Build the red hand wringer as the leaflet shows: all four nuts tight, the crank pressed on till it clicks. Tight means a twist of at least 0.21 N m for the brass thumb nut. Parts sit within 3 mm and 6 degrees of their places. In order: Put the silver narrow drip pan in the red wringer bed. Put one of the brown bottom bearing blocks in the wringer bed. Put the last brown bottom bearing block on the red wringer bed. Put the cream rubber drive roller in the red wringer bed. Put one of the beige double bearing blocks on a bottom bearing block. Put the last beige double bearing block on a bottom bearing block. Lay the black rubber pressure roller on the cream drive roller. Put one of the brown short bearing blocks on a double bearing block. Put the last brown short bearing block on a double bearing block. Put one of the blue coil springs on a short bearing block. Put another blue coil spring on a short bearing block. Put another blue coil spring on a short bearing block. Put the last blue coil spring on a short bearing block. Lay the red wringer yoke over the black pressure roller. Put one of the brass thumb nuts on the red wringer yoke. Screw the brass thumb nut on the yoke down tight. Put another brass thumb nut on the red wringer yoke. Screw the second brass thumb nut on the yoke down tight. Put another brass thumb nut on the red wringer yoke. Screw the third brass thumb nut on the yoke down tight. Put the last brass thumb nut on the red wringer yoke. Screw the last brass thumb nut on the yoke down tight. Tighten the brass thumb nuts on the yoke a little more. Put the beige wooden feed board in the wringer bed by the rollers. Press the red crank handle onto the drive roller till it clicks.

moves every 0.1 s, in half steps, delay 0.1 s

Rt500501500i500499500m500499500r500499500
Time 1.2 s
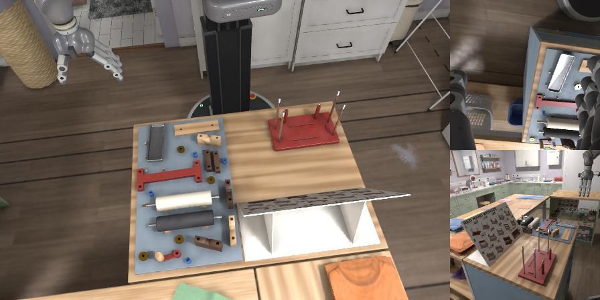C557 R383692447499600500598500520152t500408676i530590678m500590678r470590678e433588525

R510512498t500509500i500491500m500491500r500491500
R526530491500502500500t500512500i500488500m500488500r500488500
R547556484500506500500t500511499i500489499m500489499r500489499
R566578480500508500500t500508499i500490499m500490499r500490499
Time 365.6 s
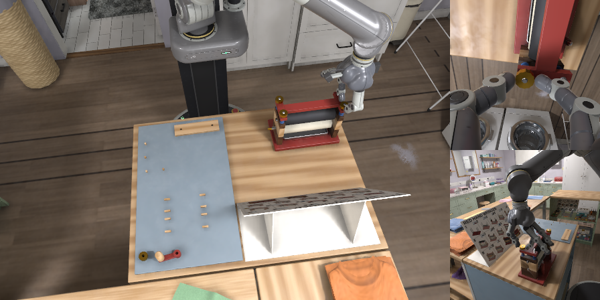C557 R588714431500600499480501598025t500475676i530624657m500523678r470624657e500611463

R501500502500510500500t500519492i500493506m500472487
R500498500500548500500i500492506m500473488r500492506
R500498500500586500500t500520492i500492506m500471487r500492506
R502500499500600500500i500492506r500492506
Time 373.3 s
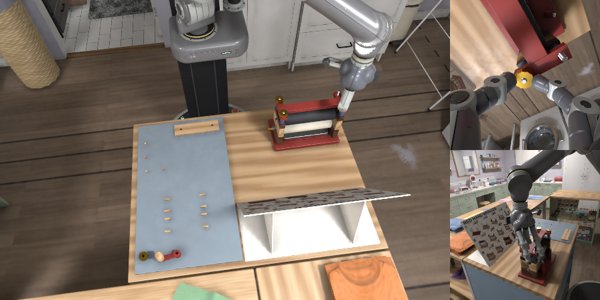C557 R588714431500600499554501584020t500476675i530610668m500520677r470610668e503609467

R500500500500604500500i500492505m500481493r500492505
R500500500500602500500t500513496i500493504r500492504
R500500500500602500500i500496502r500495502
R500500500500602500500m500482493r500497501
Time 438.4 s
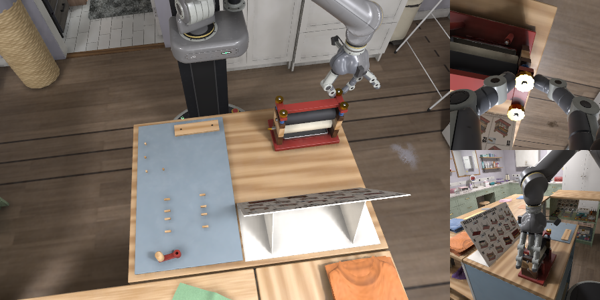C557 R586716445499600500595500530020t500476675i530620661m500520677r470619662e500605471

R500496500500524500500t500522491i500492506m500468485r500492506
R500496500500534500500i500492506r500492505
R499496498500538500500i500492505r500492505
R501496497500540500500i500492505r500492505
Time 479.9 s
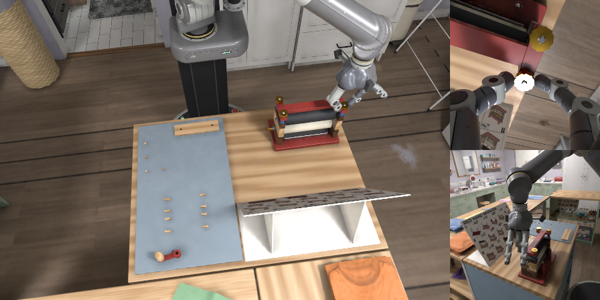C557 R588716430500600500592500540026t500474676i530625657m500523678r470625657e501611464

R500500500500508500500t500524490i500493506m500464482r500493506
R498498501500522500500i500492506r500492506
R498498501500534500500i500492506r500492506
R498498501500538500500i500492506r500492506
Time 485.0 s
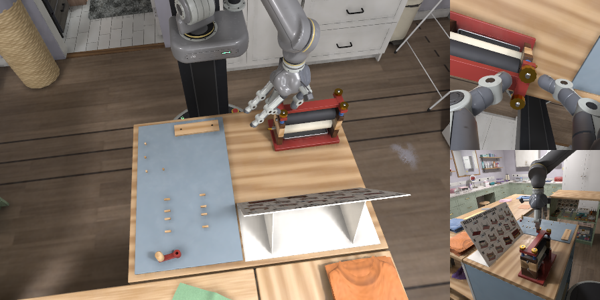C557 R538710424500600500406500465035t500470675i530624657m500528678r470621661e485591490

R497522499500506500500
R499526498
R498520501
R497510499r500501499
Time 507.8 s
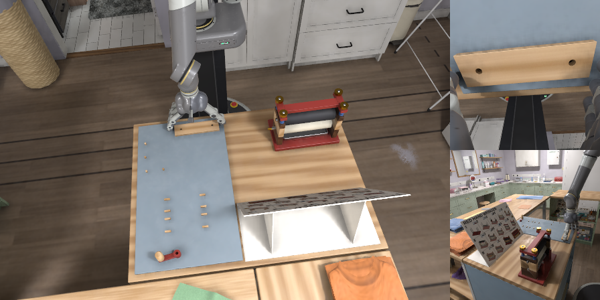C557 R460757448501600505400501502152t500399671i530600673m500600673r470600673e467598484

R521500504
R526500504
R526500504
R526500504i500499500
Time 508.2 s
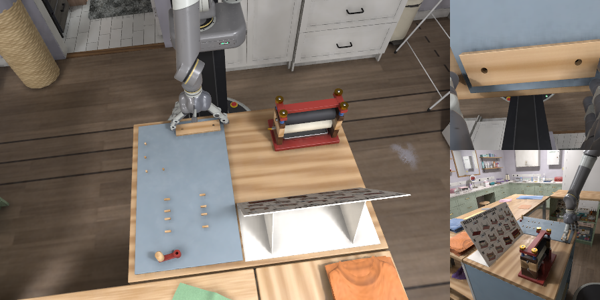C557 R464757449501600505400501502152t500399671i530600673m500600673r470600673e469598484

R524500505
R514500503503500501500
R502500499506500504500
R497502497509500505500
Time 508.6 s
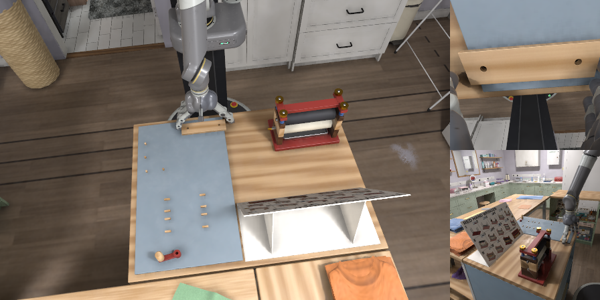C557 R469757450501600506400500502152t500399671i530600672m500600673r470600673e472598485

R497502497509500505500
R495502498507500506500
R495500498507498506500
R497500497
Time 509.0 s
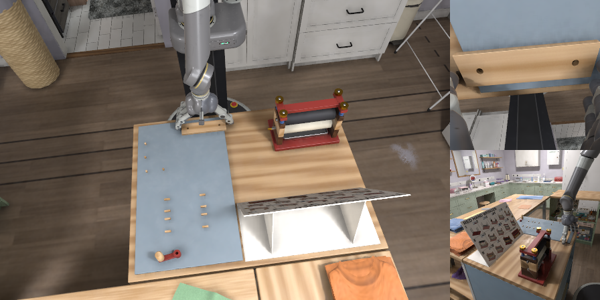C557 R468758449497599512400497502152t500399671i530599673m500600673r470600673e475600483

R497500499503500501500
R498500501
hold
hold
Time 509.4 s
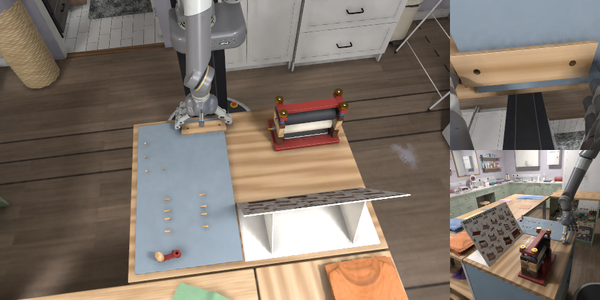C557 R467758449495599514400495501152t500399671i530599673m500600673r470600673e476601482

hold
Rt500507504i500493504m500491505r500488505
Rt500510505i500489505m500487505r500484505
Rt500510505i500490505m500487504
Rt500504501i500491502m500490501r500492501
Rt500496498i500503499m500499501r500499501
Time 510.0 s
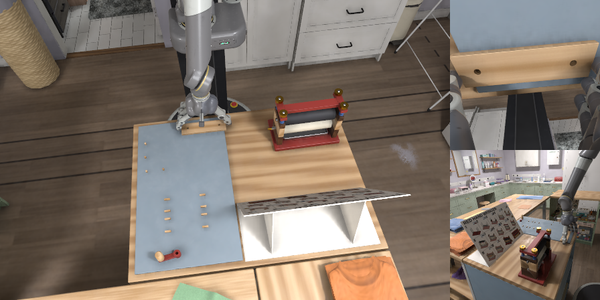C557 R467758449495599514400495501152t500405674i530593676m500588678r470586678e476601482

Rt500505502i500499501m500497502r500496502
Rt500517507i500494503m500491504r500491503
Rt500525509i500488505m500486504r500486504
Ri500487505
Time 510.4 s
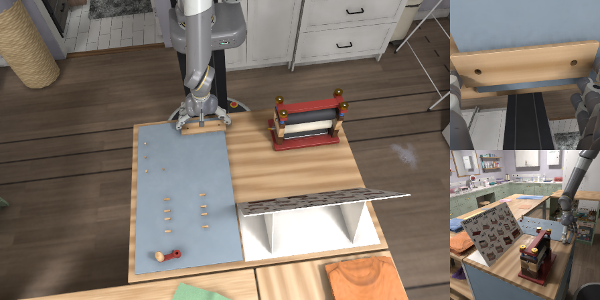C557 R467758449495599514400495501152t500406674i530594676m500582680r470581680e476601482

Rt500524508i500477508m500486501r500488500
Ri500474509
Ri500473510
R500502500t500523507i500470510m500493500r500498499
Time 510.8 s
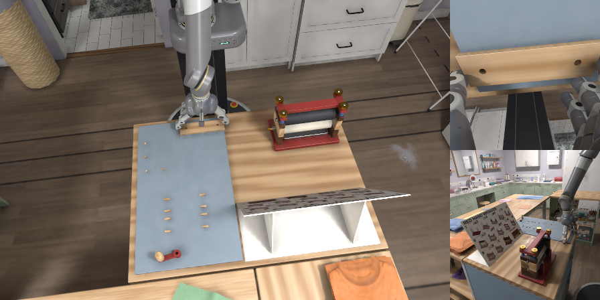C557 R467757449496599514400495501140t500412677i530597675m500575680r470565682e476600482

R501498502500502500500t500524507i500469510r500498500
R502496506500510500500
R506496508501520502500t500524506i500468509
R508498509501530502500
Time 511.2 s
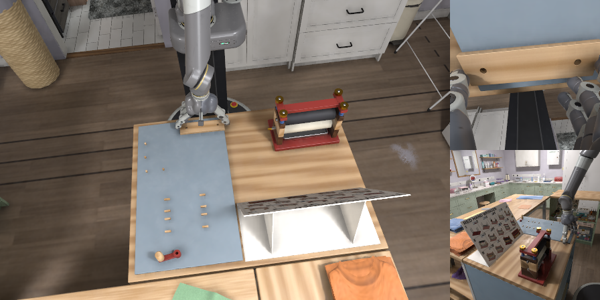C557 R468756450497599514400496507135t500412678i530597675m500570680r470562681e476600483

R509498511500538500500i500466510
R510498513500540500500
R509500511500536500500
R506504508500526500500
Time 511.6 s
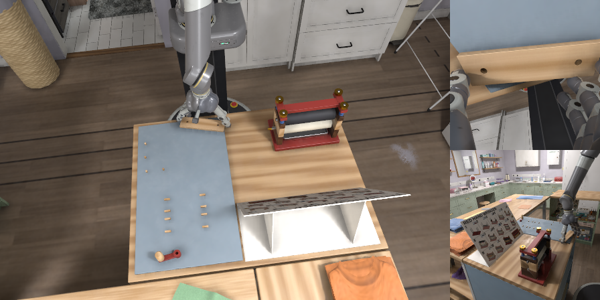C557 R470756452500599515405495532135t500413678i530598674m500570680r470562681e477599484

R502508506500514500500t500522505i500464510
R501506502
hold
R500504500t500521506m500498500
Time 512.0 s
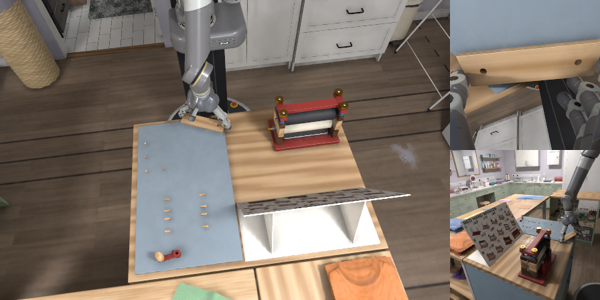C557 R471757453502599515410496544135t500412677i530597675m500570680r470562681e477599484

Rt500518505i500472509m500499500r500501499
Rt500515505i500474509m500501500r500503499
R500504500501500502500t500507503i500487505r500501500
Rt500501500i500499500m500499500r500499501
Rt500499500i500502499m500501500r500500501
Rt500498500i500503498m500503500r500502500
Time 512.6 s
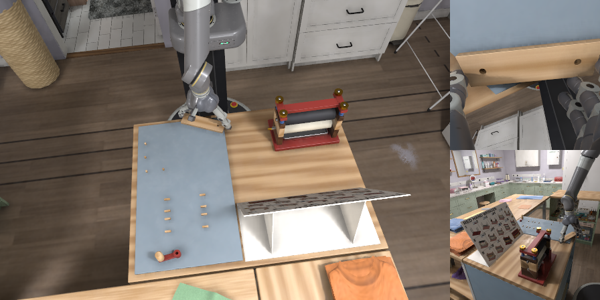C557 R471757453503599515410496544137t500410676i530599674m500570680r470563681e477599484

Rt500497500i500503498m500505501r500504501
Rt500493497i500507495m500515500r500515500
Rt500486492i500509493m500523494r500529494
Rt500487492i500504496m500519494r500527493
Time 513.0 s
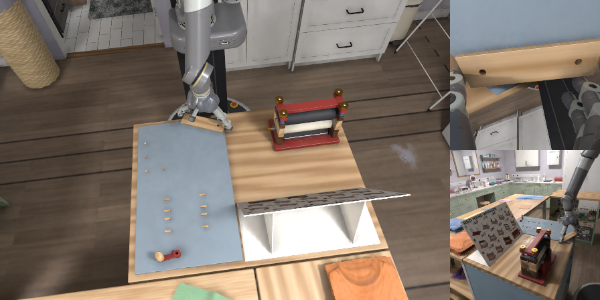C557 R471758453502599515410495544152t500405675i530604670m500582680r470574682e477600483

Rt500495496i500499500r500518493
Rt500501500i500495503m500505497r500508496
Ri500494505r500504498
Ri500494505m500502499
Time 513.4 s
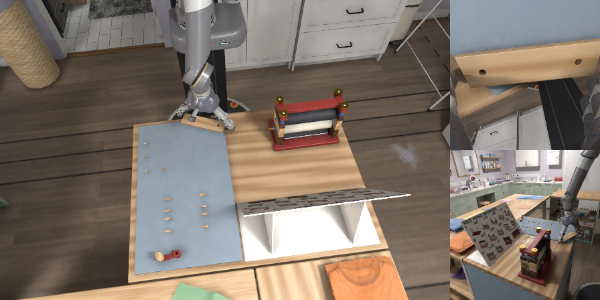C557 R471758453502599515410495544152t500398670i530604669m500597674r470597674e477600483

hold
hold
hold
R498502501494500501500
R495502504487502501500i500498500
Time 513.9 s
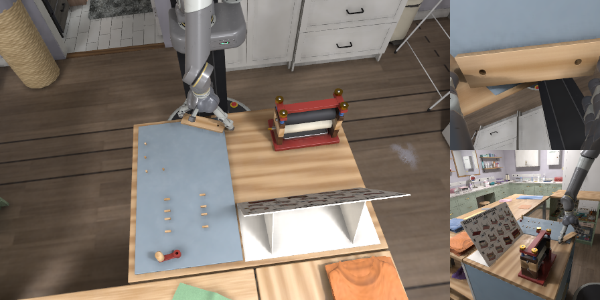C557 R471758453502599515410495544152t500399671i530600673m500599674r470599674e477600483

R494502507486502502500i500499500
R493504505486502502500
R494504502487502501500
R494502502487500501500
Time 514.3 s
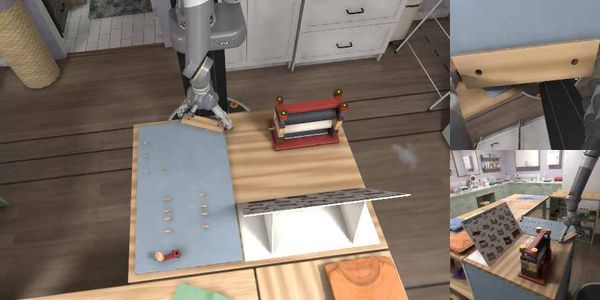C557 R469758454500600505411498545152t500399671i530598673m500599674r470599674e476598486

R495500504492500501500
hold
hold
hold
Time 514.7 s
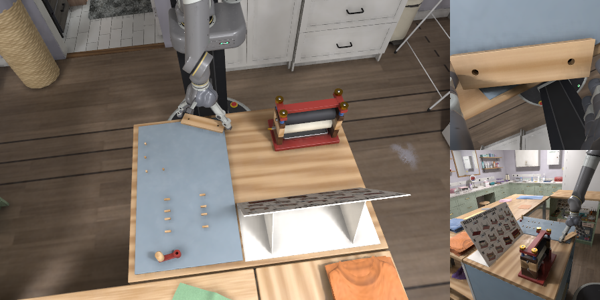C557 R469759455500600499411500545152t500399671i530598673m500599674r470599674e475597488

Rt500504502i500497502m500494503r500495502
Rt500512505i500489505m500487505r500488505
Rt500511505i500489504m500487504
Rt500496498i500490503m500491502r500492503
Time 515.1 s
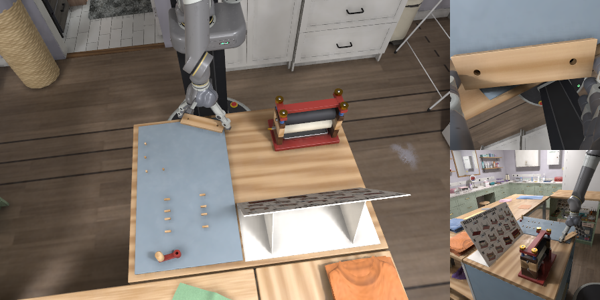C557 R469759455500600499411500545152t500404673i530593676m500590677r470591677e475597488

Rt500493497i500503499m500494501r500493501
Rm500495500
Rr500496500
Rt500510505i500490503m500499500r500499500
Rt500521509i500483505m500495502r500494502
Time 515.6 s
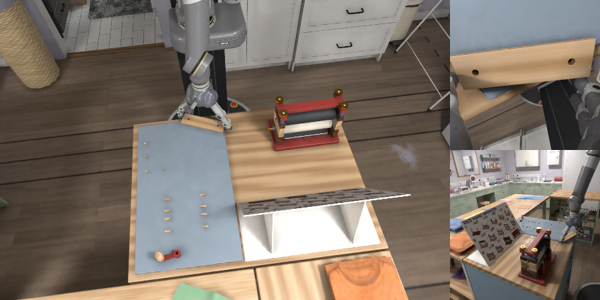C557 R469759455500600499411500545152t500398671i530595675m500581678r470582679e475597488

Rt500514504i500495502m500500499r500499499
Rt500512505i500493502m500497500r500498500
R500502500t500519507i500484506m500493501r500495501
Rt500527509i500474508m500488503r500489503
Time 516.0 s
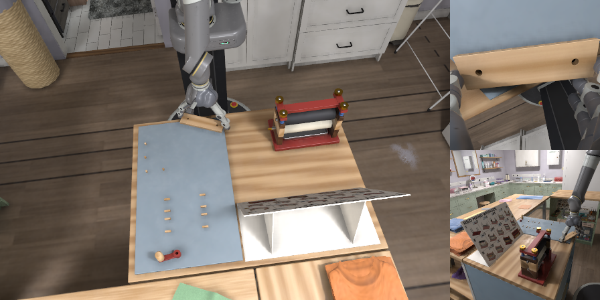C557 R469759455500600499411500545148t500407674i530595675m500578678r470579679e475597488

R500500500t500528509m500489503r500489503
R500498500t500526508i500472509
R498492501i500471509
R500472500t500524507i500469509
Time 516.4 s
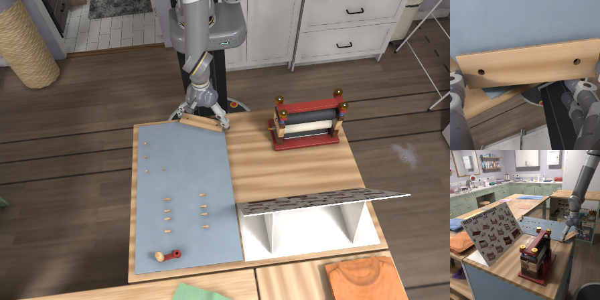C557 R469758454500600499411501545133t500410676i530596675m500567681r470568682e475596488

R505452502i500467510m500498500
R519436509500498500500
R534428514500494500500t500523506i500466510
R549430518501492502500
